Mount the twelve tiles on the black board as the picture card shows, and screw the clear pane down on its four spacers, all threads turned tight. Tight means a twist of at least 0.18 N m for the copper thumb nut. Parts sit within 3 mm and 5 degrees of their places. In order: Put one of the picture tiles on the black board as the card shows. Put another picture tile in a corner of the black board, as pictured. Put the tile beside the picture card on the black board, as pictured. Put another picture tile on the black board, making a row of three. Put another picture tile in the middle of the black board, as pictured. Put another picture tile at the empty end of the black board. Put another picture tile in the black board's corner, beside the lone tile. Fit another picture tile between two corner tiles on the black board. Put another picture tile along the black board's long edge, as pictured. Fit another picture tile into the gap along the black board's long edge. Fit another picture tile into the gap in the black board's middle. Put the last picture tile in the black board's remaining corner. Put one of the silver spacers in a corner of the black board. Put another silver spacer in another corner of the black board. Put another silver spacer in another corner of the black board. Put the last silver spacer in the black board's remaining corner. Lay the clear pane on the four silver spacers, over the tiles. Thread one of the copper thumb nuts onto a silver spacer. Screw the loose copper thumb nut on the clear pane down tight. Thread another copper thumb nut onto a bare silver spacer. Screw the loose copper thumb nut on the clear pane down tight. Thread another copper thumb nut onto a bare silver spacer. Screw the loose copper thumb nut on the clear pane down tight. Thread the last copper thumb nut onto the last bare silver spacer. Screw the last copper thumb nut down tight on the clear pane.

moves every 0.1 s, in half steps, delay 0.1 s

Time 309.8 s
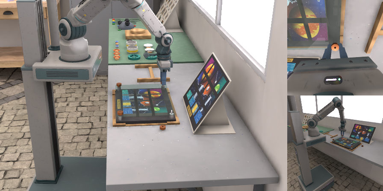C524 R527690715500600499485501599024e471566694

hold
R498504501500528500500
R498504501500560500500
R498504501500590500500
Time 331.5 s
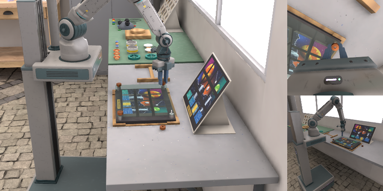C524 R527691715499600499578501563023e475561707

hold
hold
R500500500500530500500
R500500500500562500500
R500500500500590500500
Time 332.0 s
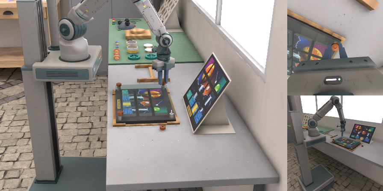C524 R527691715499600499586501551023e475561708

R500500500500606500500
R500500500500614500500
R500500500500616500500
R498500501500618500500
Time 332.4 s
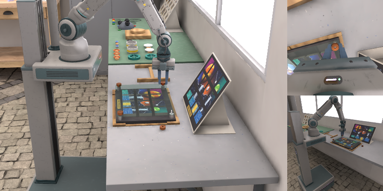C524 R527691715499600500598501478023e477559715

R498500501500618500500
R498500501500616500500
R498500501500616500500
R498500501500616500500
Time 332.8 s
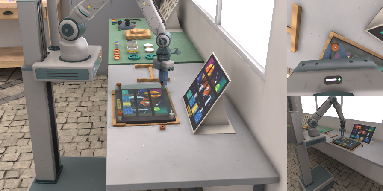C524 R527691715500600501548501412023e479558724

R498500501500618500500
R498500501500618500500
R498500501501616502500
R498500501501616502500
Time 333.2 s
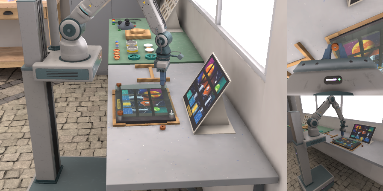C524 R527691715501600501466501406023e481559733

R498500501500616500500
R498500501500616500500
R498500501500618500500e511514555
R498500501500618500500
